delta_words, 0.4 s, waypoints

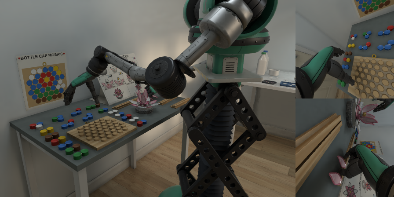R 0 463 1381, -58 71 40, -58 -1 -82, 25, tips 15 19 124, 15 75 126, 6 43 74, -9 40 66, -21 39 60. L -270 310 868, 0 100 0, 100 0 0, 96, tips 15 12 123, 21 -106 124, 4 -106 125, -13 -107 122, -28 -104 102. Base. Camera 476, 0 32 95, 100 -1 0

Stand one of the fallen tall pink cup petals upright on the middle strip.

R right 0 tipaway 0 close 12t500507500i500489499m500500499r499500500l500500500 L right 0 tipaway 0 B500500500
